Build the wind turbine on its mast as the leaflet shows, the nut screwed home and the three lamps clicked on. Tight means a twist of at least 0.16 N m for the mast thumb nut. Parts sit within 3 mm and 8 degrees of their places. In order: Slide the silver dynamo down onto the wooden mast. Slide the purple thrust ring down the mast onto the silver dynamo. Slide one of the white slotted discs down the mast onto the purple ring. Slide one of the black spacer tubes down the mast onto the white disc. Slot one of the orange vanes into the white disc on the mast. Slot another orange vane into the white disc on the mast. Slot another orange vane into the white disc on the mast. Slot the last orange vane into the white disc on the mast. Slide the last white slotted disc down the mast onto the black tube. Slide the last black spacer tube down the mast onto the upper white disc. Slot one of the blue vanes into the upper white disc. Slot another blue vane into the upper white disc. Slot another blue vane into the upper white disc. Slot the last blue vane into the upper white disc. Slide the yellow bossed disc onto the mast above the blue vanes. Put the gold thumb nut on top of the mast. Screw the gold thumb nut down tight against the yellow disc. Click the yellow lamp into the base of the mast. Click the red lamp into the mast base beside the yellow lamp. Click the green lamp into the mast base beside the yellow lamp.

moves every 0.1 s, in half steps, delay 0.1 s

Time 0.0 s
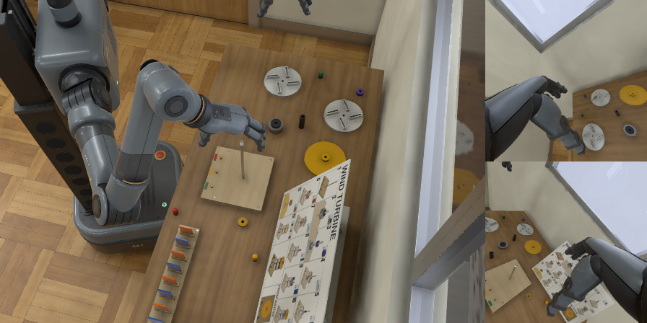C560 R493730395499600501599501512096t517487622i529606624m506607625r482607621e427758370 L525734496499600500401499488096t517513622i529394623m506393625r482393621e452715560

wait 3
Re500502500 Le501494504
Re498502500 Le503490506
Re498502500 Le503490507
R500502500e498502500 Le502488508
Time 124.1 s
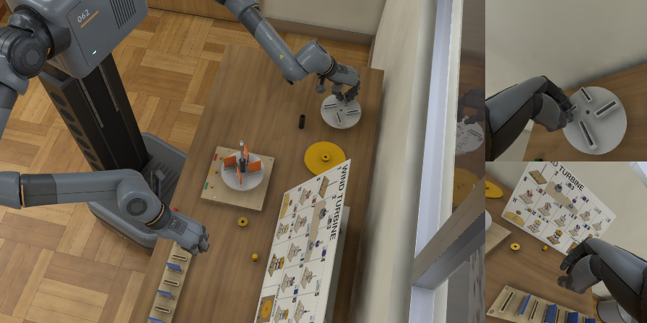C560 R467796362502600500591498459011t517533624i525561624m506561625r487540566e355729372 L573814487504600499400503492004t516463623i525441625m506442624r487458557e485758550

L457412455498536500500e507480535
L454408454498540500500
L452406452498542502500
L450404451500542502500
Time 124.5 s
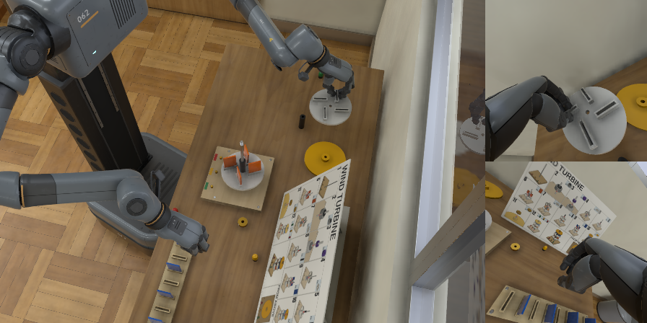C560 R467796362502600500591498459011t517533624i525561624m506561625r487540566e355729372 L564795478504600497402504520004t516463623i525441625m506442624r487458557e486754557

L447408447500544500500
L442416444498548500500
L435428437498554502500
L432438432498558502500e527470495
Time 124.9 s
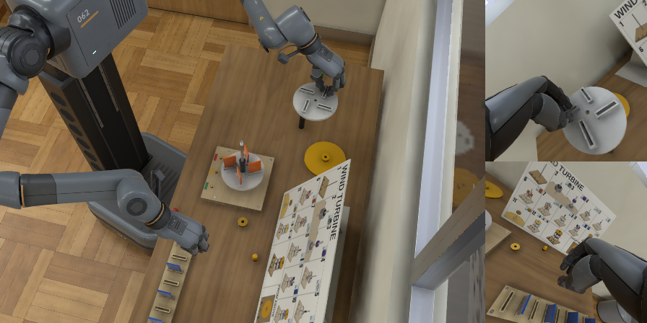C560 R467796362502600500591498459011t517533624i525561624m506561625r487540566e355729372 L553777466502600496414504552004t516463623i525441625m506442624r487458557e491749558

L427452427498562502500
L422462422498564502500
L419476418497566505500
L416486414497568505500
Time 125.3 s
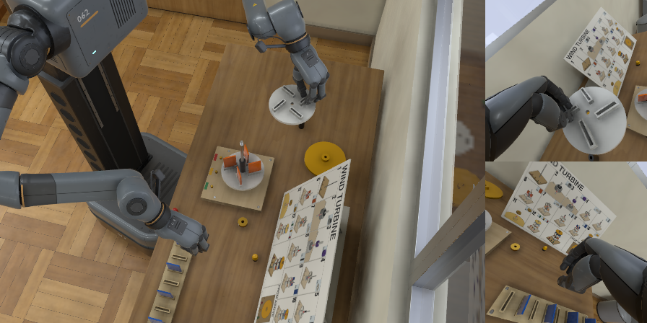C560 R467796362502600500591498459011t517533624i525561624m506561625r487540566e355729372 L537767450499600495446504584004t516463623i525441625m506442624r487458557e496744553

L418494412498570502500
L420498412498568502500
L423496417498566502500
L426494425498560502500
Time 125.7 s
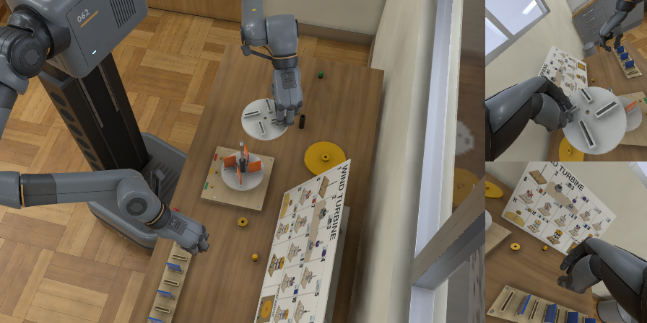C560 R467796362502600500591498459011t517533624i525561624m506561625r487540566e355729372 L520767431496600496494504600004t516463623i525441625m506442624r487458557e502743539

L437498437498550502500
L449504449498540502500
L472516471500524502500
L488524490500510502500
